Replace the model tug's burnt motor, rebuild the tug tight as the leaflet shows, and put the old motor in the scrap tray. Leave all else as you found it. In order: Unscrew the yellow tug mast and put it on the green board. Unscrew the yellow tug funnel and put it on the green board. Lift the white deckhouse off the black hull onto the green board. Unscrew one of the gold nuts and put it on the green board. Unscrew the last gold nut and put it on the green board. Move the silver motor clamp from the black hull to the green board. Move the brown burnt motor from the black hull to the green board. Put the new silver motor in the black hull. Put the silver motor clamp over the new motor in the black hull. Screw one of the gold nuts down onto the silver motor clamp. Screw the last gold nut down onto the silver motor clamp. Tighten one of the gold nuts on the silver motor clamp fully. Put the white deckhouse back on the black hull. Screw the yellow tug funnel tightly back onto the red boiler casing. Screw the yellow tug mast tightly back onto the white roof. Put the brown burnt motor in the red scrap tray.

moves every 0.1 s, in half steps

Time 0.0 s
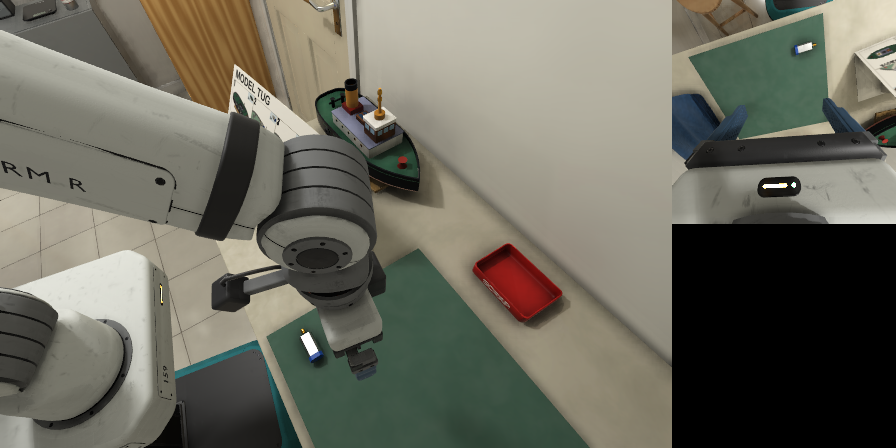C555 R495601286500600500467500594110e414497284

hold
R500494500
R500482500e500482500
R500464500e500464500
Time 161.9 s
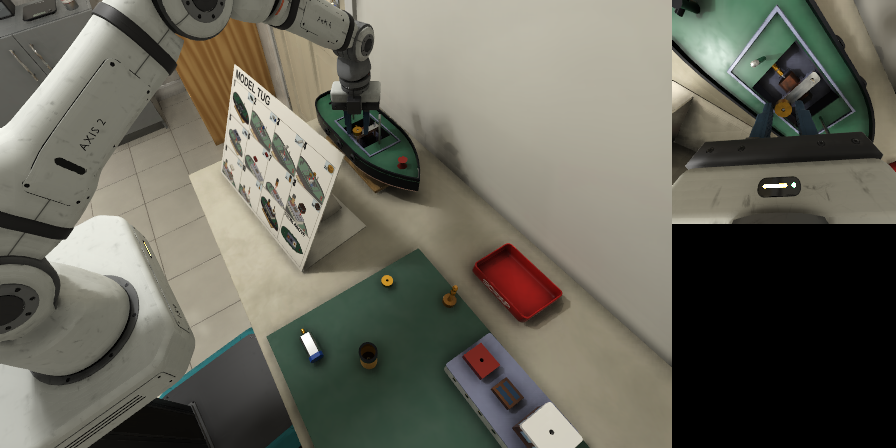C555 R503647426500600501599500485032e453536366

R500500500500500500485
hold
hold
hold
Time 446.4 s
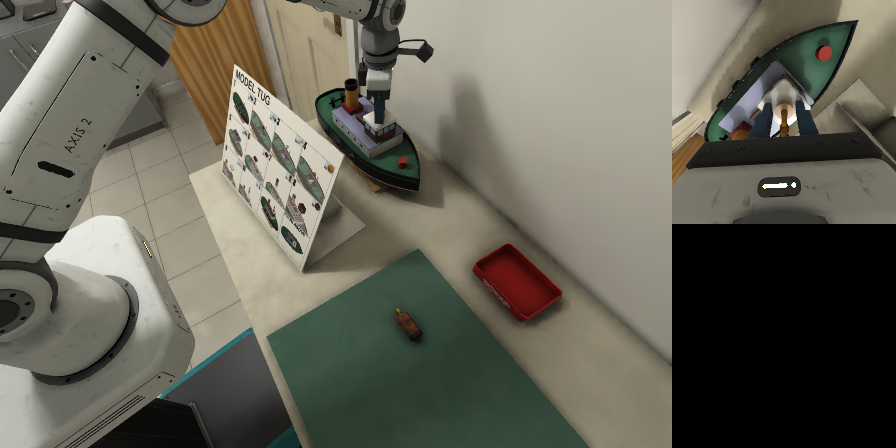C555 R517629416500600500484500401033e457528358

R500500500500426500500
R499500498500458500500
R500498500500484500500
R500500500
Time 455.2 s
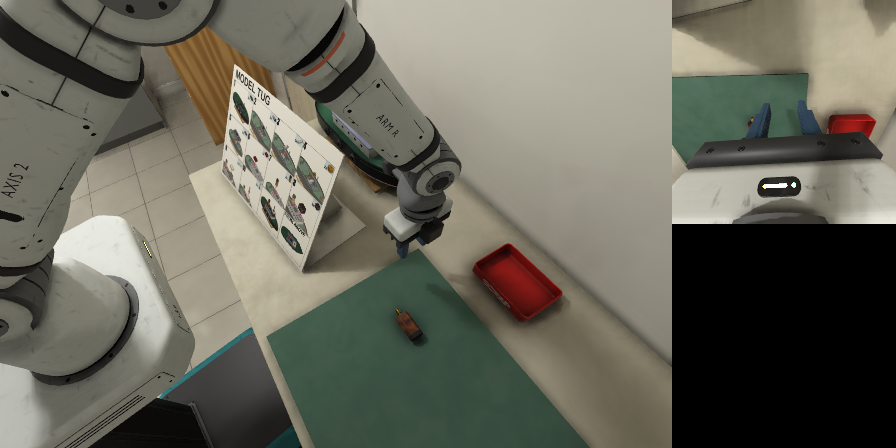C555 R525646337500600501584500554038e470514319

R481534389498504501500
R476532393498504501500
R477528402498504501500
R482520425
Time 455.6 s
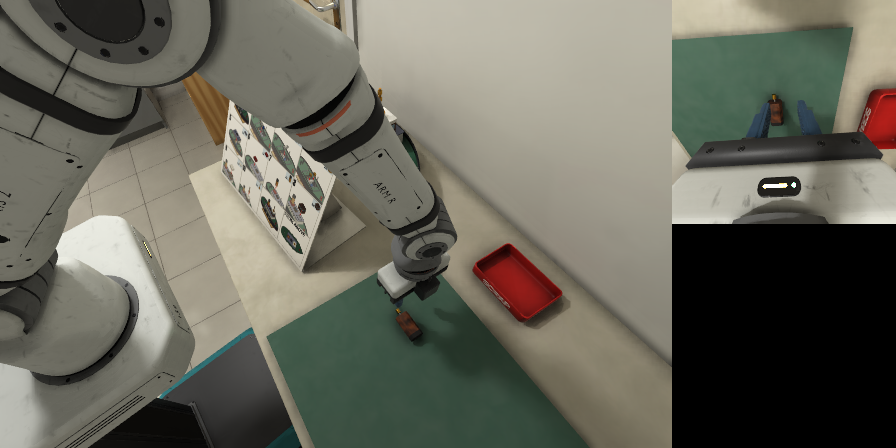C555 R521652315499600501586500551038e473514307

R488514453499502498500
R494508479
R497502493
hold
hold
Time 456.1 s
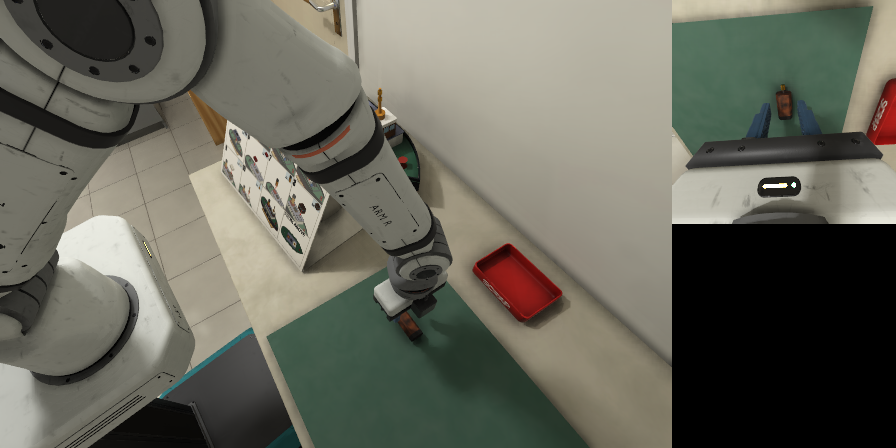C555 R519654308500600500586500550038e474514304

hold
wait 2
R499514498500502500500
R501530497
R501548497
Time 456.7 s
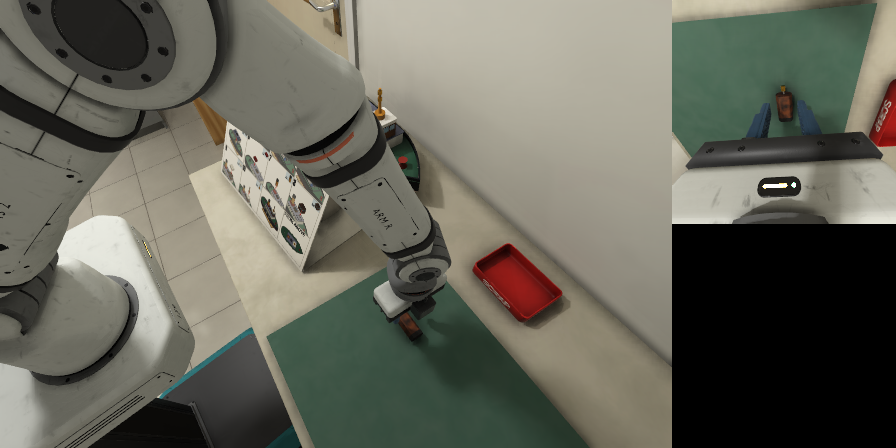C555 R519656308500600500587500550038e475516304

R500554500
R498544501
R498528501
R500512500500502500500
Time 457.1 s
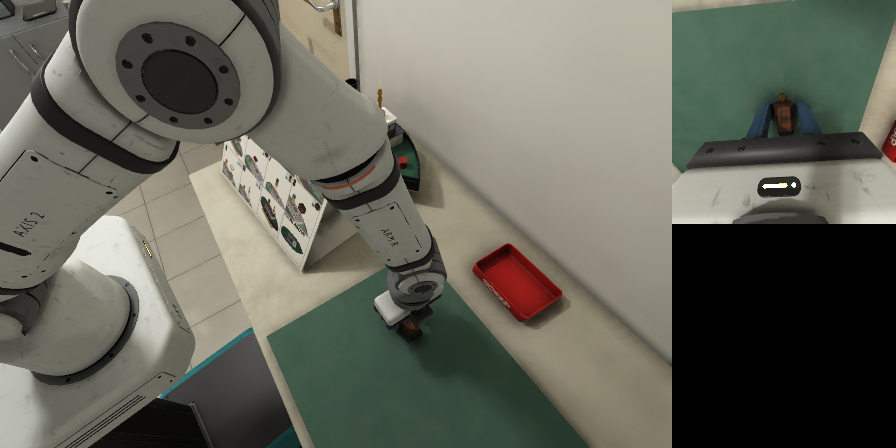C555 R519666308500600500587500550038e480523304

hold
R500500500500500500500
R499500498500500500482
hold
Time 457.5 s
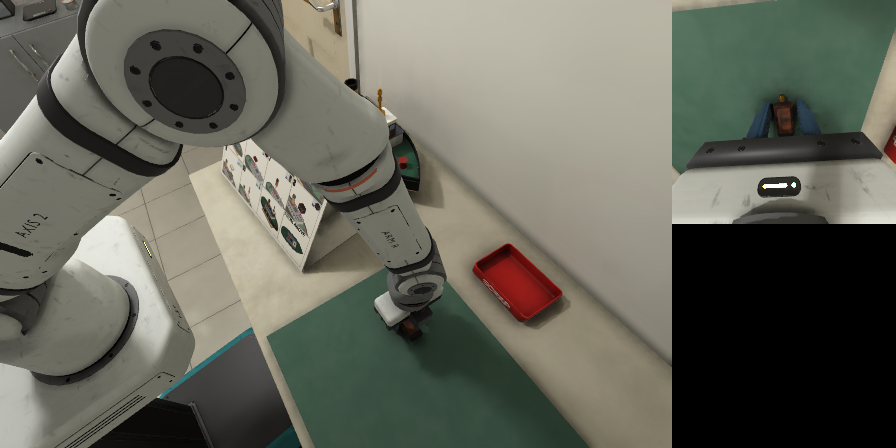C555 R519667308500600500587500549033e480523304

hold
hold
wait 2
R503486503
R511474506500500500490
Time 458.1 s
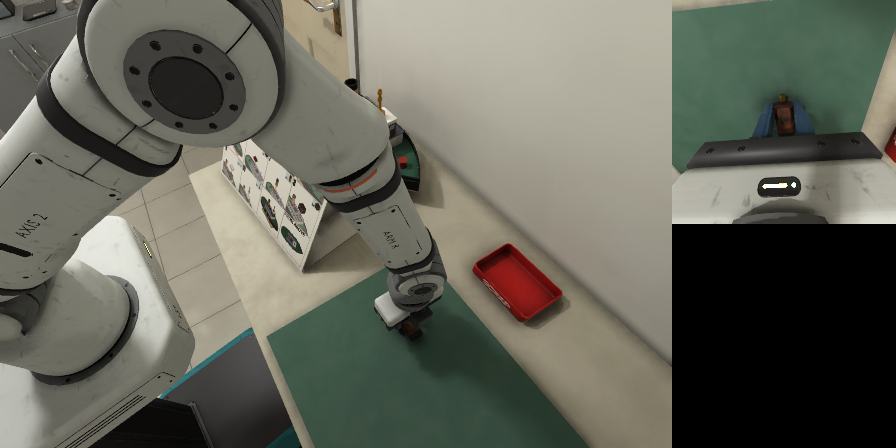C555 R519666308499600500587500549027e480523304

R536470516
R564474527
R589480537
R599484541
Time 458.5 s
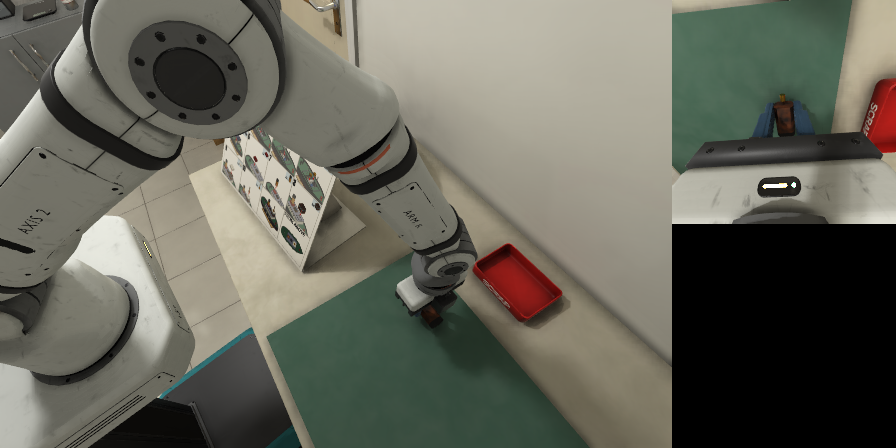C555 R529661312499600500587501549027e480524307

R603486544
R603486544
R604486544
R602486542
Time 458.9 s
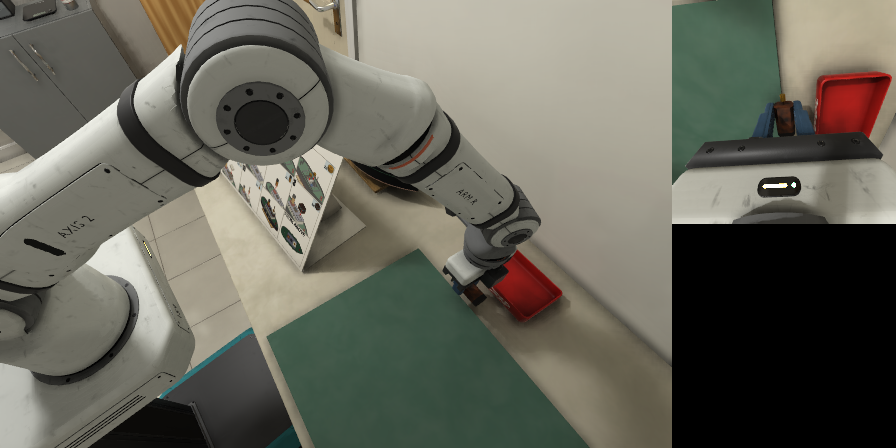C555 R553658322499600500587501549026e485536311

R599488541
R590488538
R569490529
R546492519
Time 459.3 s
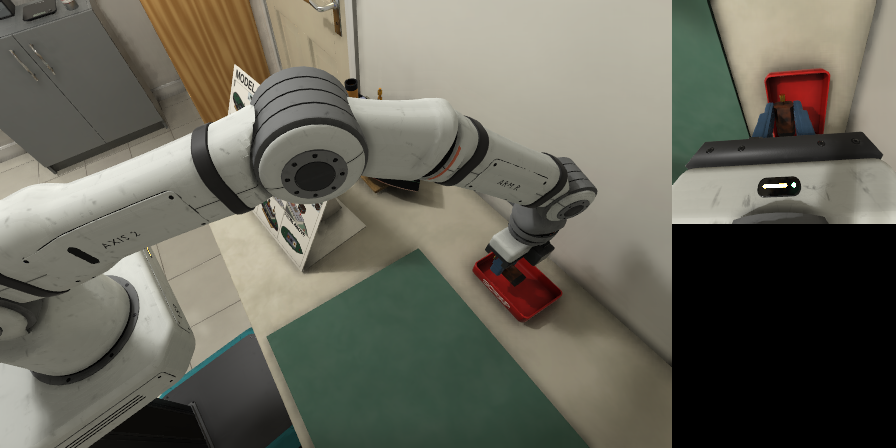C555 R571656329499600500587501549026e491553314

R523496509
hold
hold
hold
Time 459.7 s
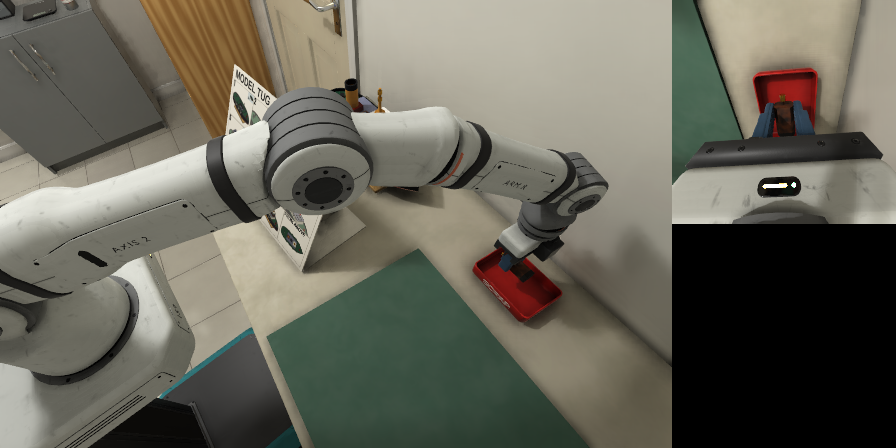C555 R574656330499600500587501549026e491556315

hold
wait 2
R498498505
R497502508
R497522510
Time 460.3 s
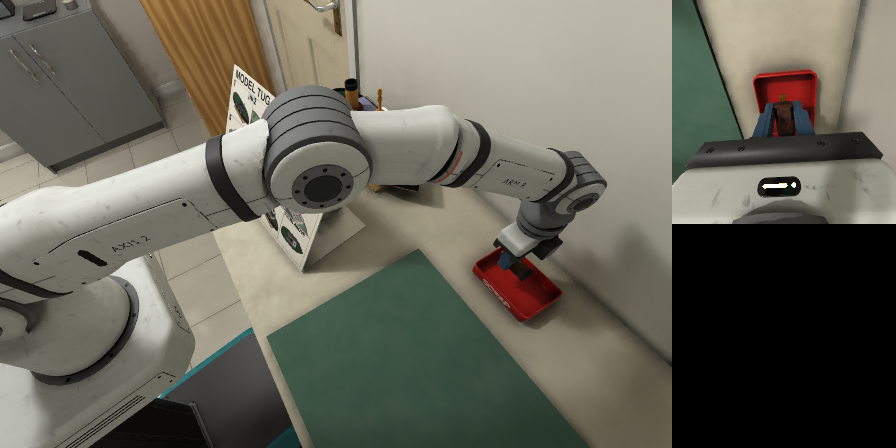C555 R573656331500600500587500549026e491556315

R496544506
R497554503
R500550500
R500534500
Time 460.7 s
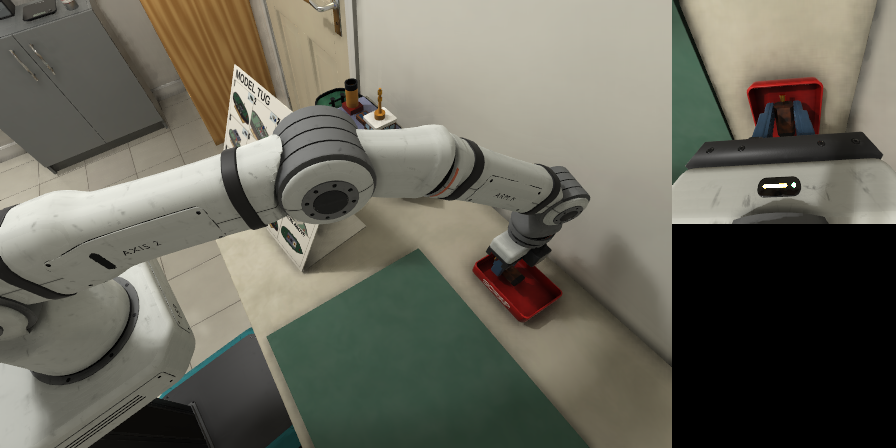C555 R573665332499600500587501549026e492563316

R500522500
R500508500
hold
R499502498500502500500
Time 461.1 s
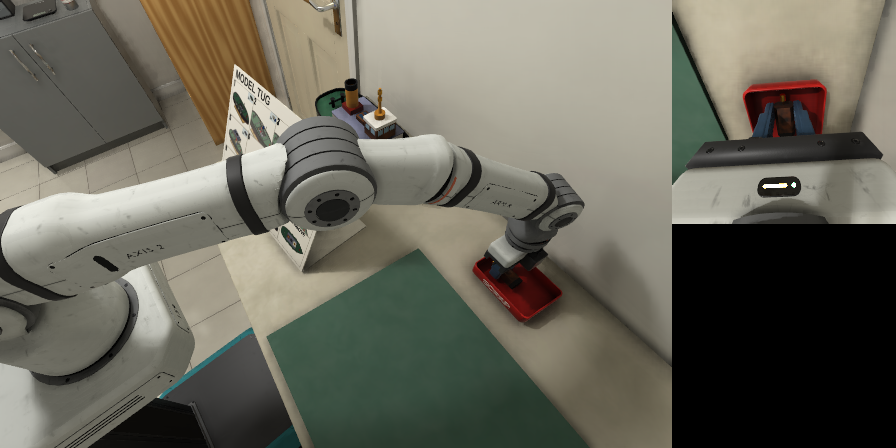C555 R573668332500600500587500549026e492566316

hold
hold
R500504500500500500514
R500504500500500500511
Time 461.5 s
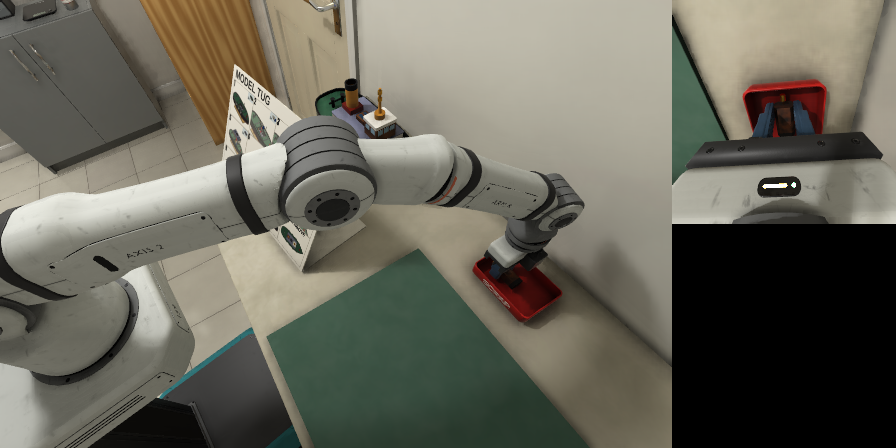C555 R573668332500600500588500548027e492565316

hold
hold
hold
hold
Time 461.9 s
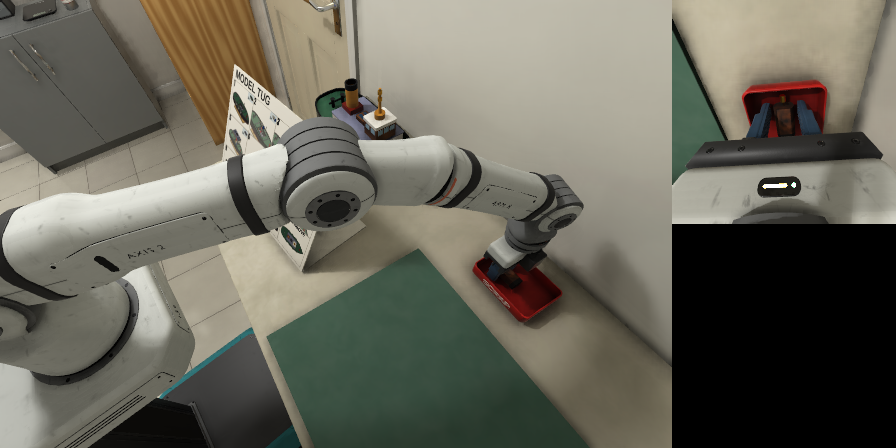C555 R573668332500600500588500548037e492566316

R499498498
hold
hold
R500484500
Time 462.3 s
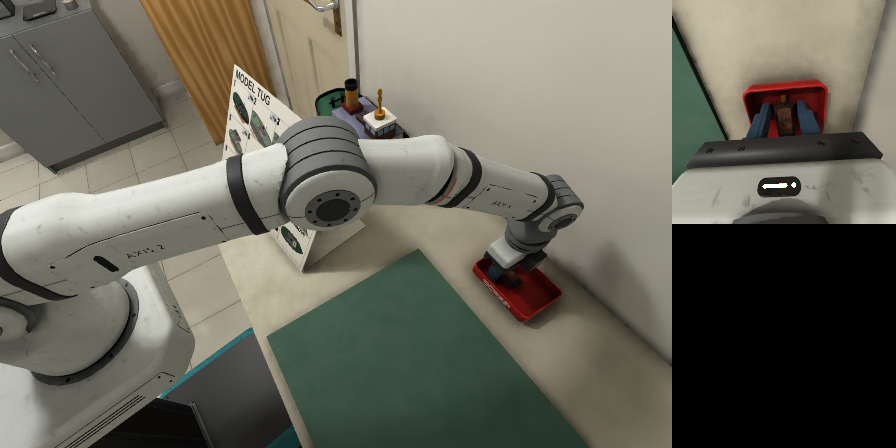C555 R573668332500600500588500548037e492565316

R500464500
R498436501
R491418499
R472412494
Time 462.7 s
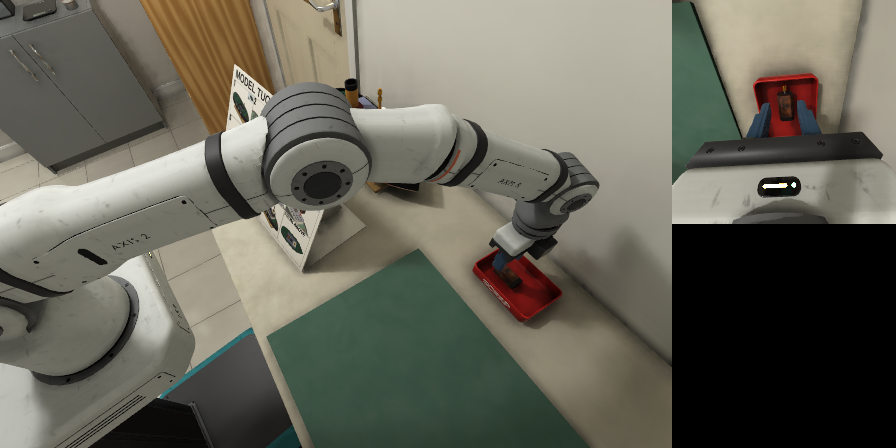C555 R573657332500600500588500548037e491556315

R446418487500500500532
R417432480
R402444478
R399454477
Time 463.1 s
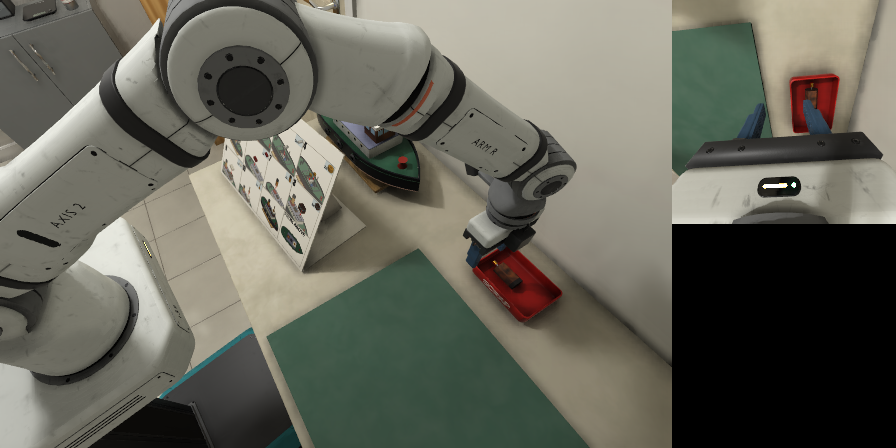C555 R558643329501600500588499548055e482530314

R406460478
R427472483
R451482489
R477492496
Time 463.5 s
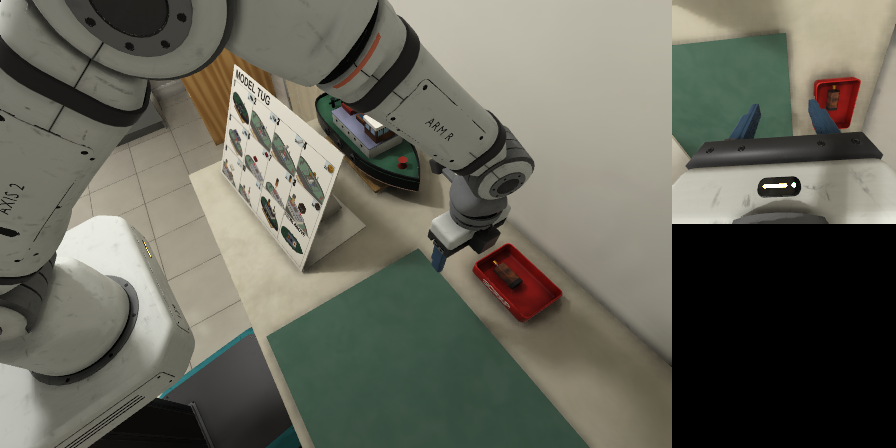C555 R541636325500600500588499548069e473515312

hold
hold
R500500500
hold
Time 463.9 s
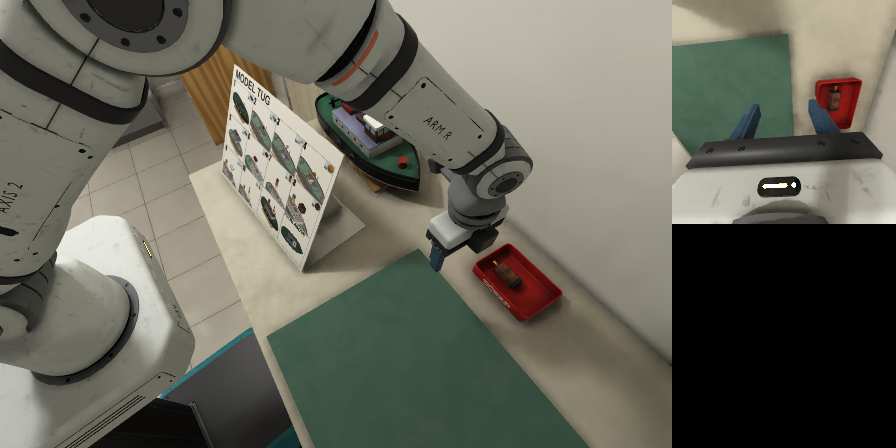C555 R541636325500600500588500548069e473515312

hold
hold
hold
hold
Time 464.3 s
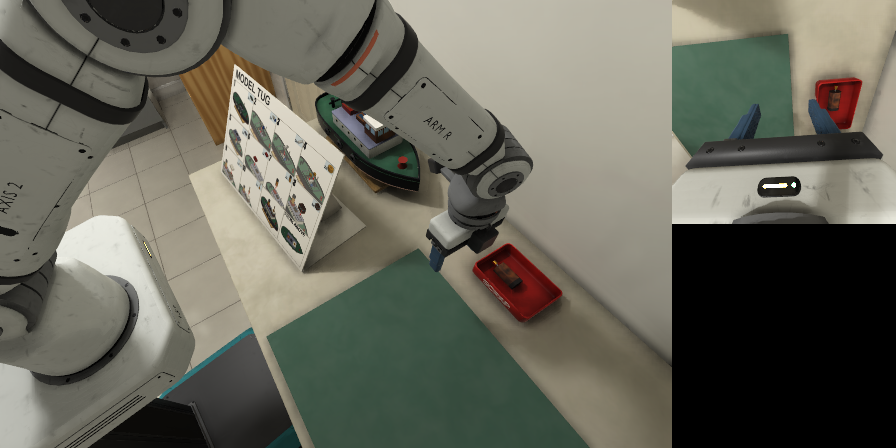C555 R541636325500600500588500548069e473515311

hold
hold
hold
hold
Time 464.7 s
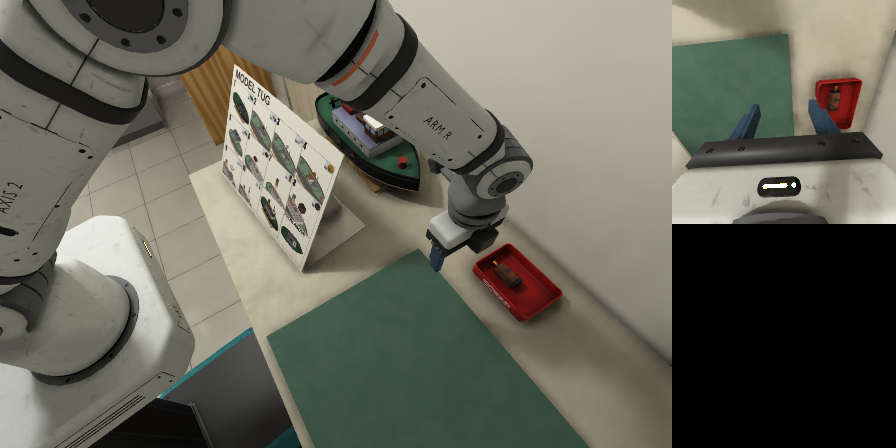C555 R541636325500600500588500548069e473515311

done
